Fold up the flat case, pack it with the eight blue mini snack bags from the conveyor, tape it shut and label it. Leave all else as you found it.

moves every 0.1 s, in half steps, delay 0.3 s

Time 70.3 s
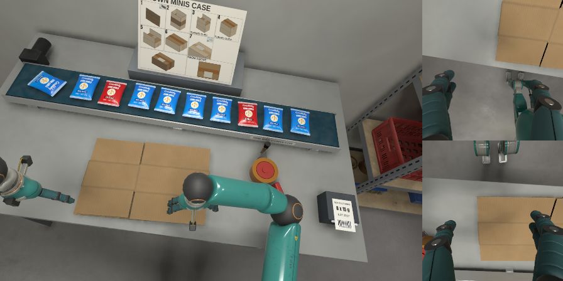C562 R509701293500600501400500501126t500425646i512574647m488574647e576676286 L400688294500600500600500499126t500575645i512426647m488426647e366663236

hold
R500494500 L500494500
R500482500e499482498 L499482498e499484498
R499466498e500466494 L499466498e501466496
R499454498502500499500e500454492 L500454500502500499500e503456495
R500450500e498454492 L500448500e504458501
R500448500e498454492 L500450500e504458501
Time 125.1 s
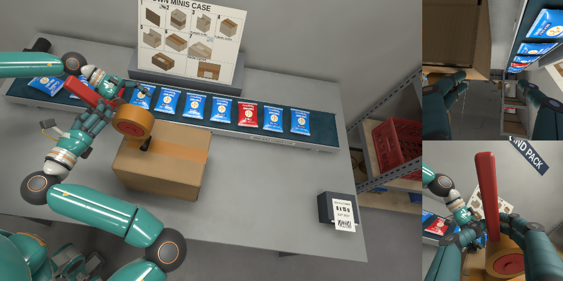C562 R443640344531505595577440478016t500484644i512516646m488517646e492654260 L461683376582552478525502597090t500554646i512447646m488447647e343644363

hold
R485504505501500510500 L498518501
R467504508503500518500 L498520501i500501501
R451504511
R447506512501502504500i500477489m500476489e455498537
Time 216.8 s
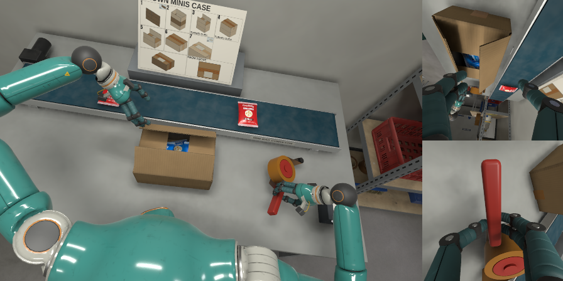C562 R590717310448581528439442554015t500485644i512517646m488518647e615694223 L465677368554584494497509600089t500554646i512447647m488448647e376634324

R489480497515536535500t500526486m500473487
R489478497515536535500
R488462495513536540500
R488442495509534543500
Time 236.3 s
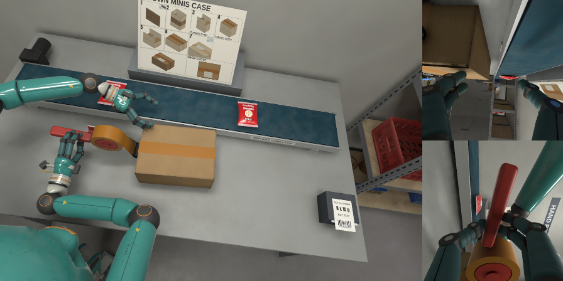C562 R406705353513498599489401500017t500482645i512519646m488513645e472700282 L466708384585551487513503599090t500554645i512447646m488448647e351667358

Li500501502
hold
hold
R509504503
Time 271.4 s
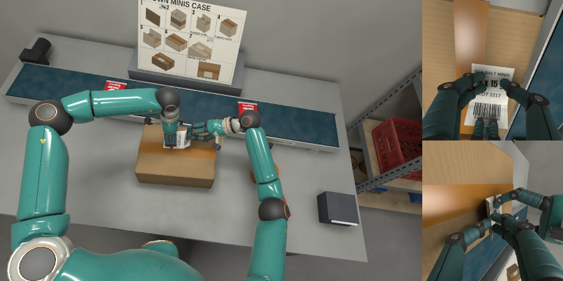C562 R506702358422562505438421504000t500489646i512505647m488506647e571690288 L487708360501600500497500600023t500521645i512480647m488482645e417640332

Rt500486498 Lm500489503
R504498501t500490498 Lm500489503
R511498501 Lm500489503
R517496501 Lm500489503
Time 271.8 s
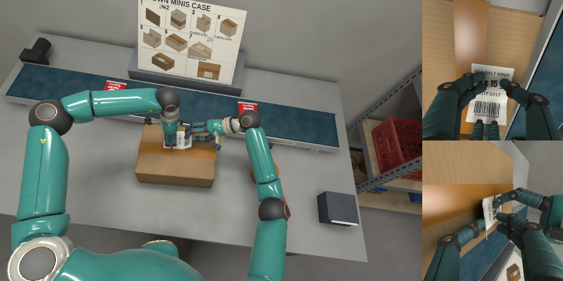C562 R505701358422562505438421504028t500474646i512519647m488519647e571690288 L487708360501600500497500600023t500521645i512479646m488482646e417640332

R525494500t500501500
R532492501t500502500
R535494499t500503500 Lm500494502
R544492501t500504500 Lm500495502
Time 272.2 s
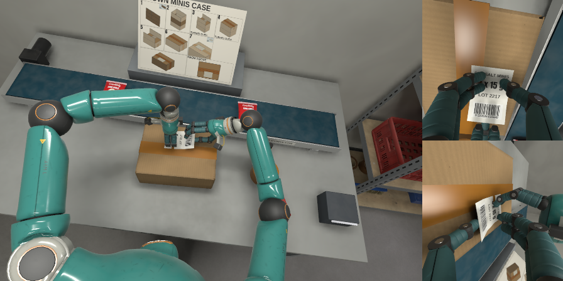C562 R508701358421562505439421504036t500469645i512522647m488522647e573690288 L487708359501600500497500600025t500521645i512480646m488478647e417640332

R550490499 Lm500496502
R538492501t500504500 Lm500497502
R513498500t500504500
Lm500498502
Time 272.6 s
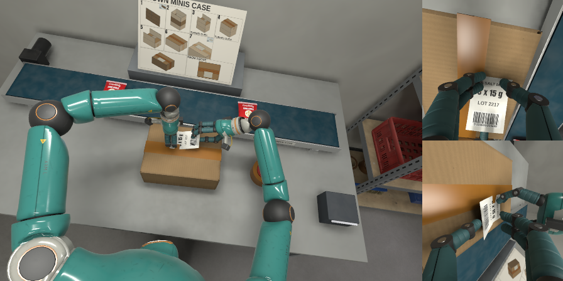C562 R516699358421562505439421504032t500473645i512522647m488522647e576689286 L487708359501600500497500600025t500521645i512480646m488477647e417640332

hold
Lm500499501
Lt500500501m500499501
Lm500500501
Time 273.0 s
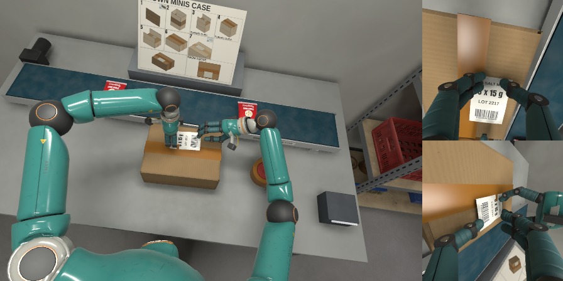C562 R518698357421562505438421504028t500476645i512522647m488522647e577688286 L487708359501600500497500600025t500521645i512480646m488477647e417640332

R499502503
Lt500501500m500501501
L494514502
Lm500502500
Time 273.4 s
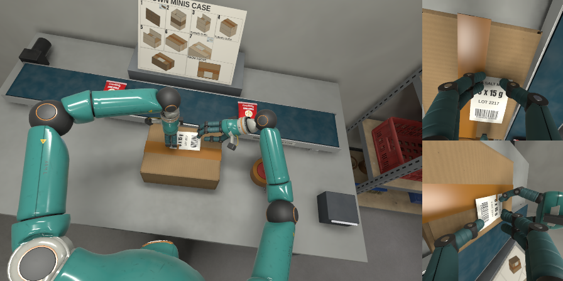C562 R518699357422562505438421504028t500477645i512522647m488522647e577688286 L487708359501600500497500600025t500521646i512480646m488477647e417640332

Lm500502500
R507496502 L494508502t500503500i500497500m500500501
R525476500501500502500 L494490502t500504500m500500501
R546454498499500504500 L503478501m500499500
R566432496499502504500 L533478498t500501500m500500499
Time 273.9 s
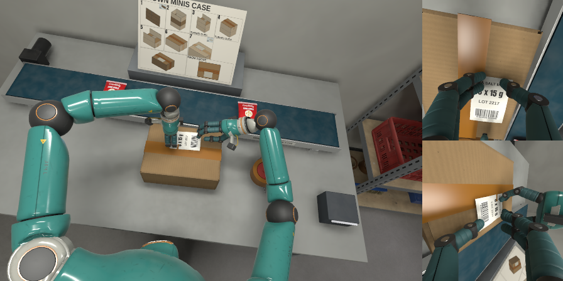C562 R518698357422562505438421504028t500477645i512522647m488522647e577688286 L487708359501600500497500600025t500521645i512480646m488478647e417640332

R582424493501502504500 L551496495e547496504
R594426493 L536518495t500499500e537506505
R595436495 L514530498e516510503
R572454496 L500524500
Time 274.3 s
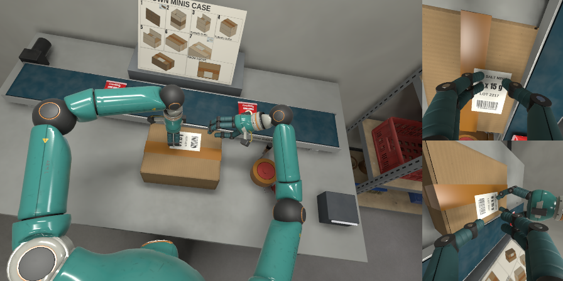C562 R529687357420560506440420504028t500477645i512522647m488522647e581684286 L491705359500600500497500600030t500525646i512478647m488478647e420639332

R547468498 L500504500
R523488499 L500490500
L508478500
R500500500 L531478499500502500500
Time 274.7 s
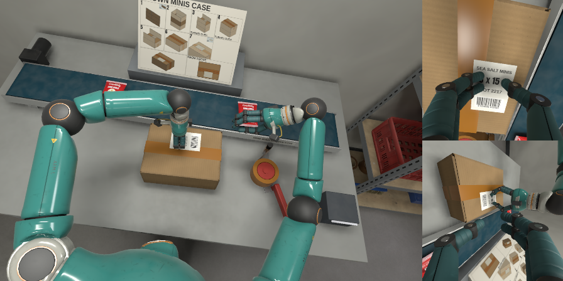C562 R547674356420559506441419504028t500477645i512522647m488522647e588673285 L494708359500600500497500600029t500524645i512478646m488478647e425640333

L547496496
L535520497
L515530500
L500520500
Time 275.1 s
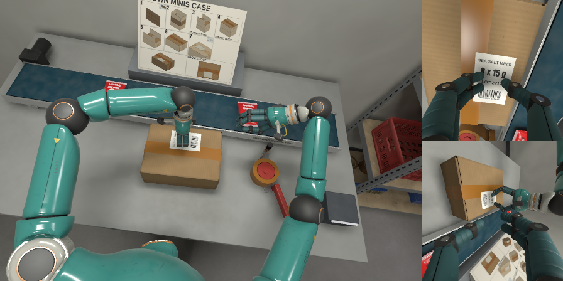C562 R548673355420559506441419504028t500477645i512522647m488522647e588671285 L499705358500600500498500600029t500524645i512478646m488478647e427638333

R498500501 L499504498
L497490499
L506478500
L533478498
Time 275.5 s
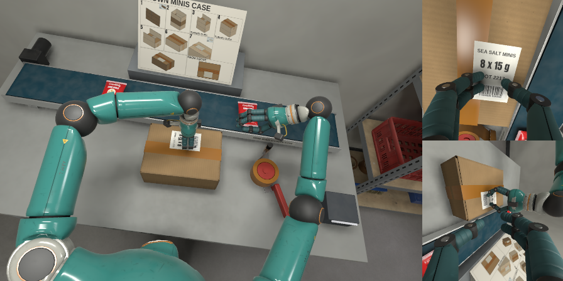C562 R548673355420559506441419504028t500477645i512522647m488522647e588671285 L502708358500600500498500600029t500524645i512478646m488478647e432641333

L549496495
L537520497
L515530500
L501522502
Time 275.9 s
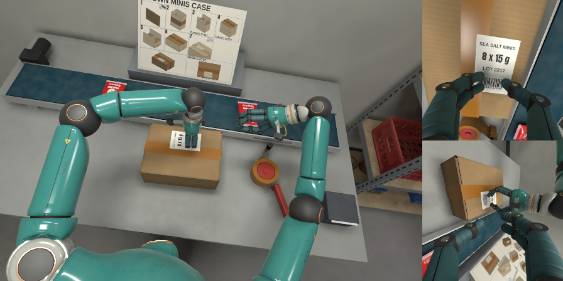C562 R548673356420559506441419504028t500477645i512522647m488522647e588671285 L506705358500600500498500600029t500524645i512478646m488478647e435639333

L498504501
L498484501
L496462501
L492442500
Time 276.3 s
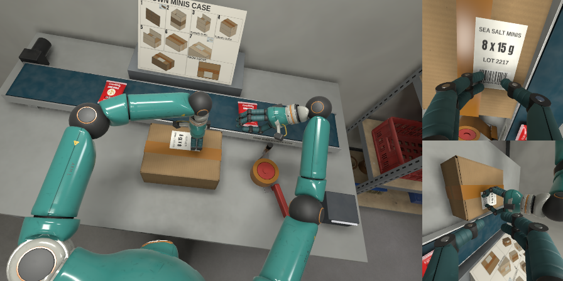C562 R548673355420559506441419504028t500477645i512522647m488522647e588671285 L510708358500600500498500600028t500523645i512478646m488478647e440641333

L481430500
L465412501
L448398502
L432398505
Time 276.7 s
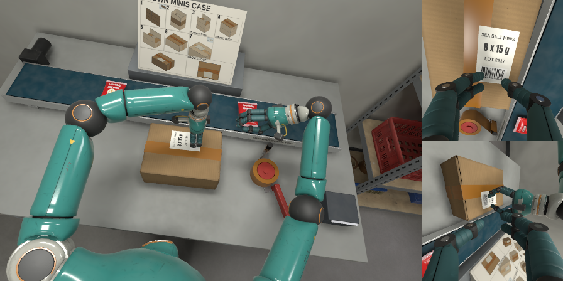C562 R548673356420559506441419504028t500477645i512522647m488522647e588671285 L508697358500600500498500600029t500524645i512478646m488478647e437636332

L430412505
L447434504
L467458502e477474488
L484480501e489484493
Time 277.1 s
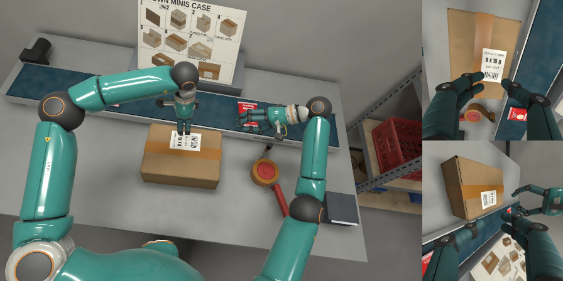C562 R548673356420559506441419504028t500477645i512522647m488522647e588671285 L494676359501600500498500600029t500524645i512478646m488478647e426626329

hold
hold
hold
hold
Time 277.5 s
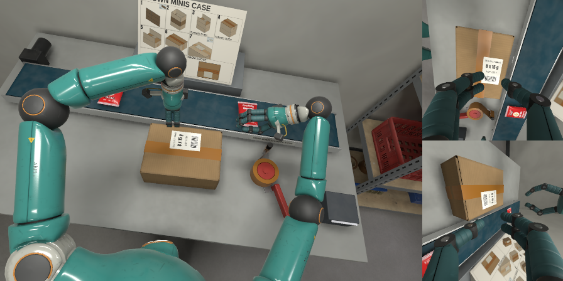C562 R548674356420559506441419504028t500477645i512522647m488522647e588671285 L490670359500600500498500600029t500524645i512478646m488478647e422623328

hold
hold
hold
hold
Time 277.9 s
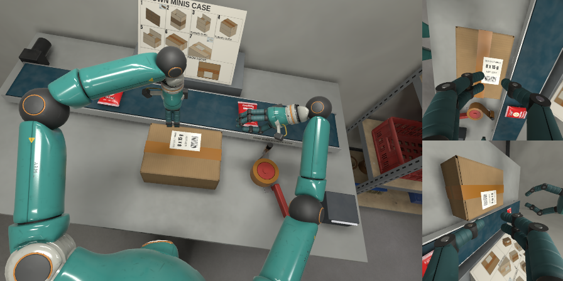C562 R548673356420559506441419504028t500477645i512522647m488522647e588671285 L490670359500600500498500600029t500524645i512478646m488478647e423623328

hold
hold
hold
hold
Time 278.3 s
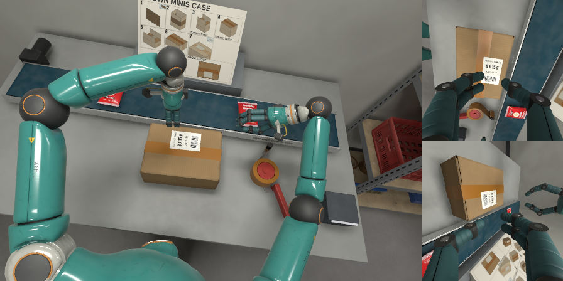C562 R548674356420559506441419504028t500477645i512522647m488522647e588671285 L490670359500600500498500600029t500524645i512478646m488478647e423623328

done
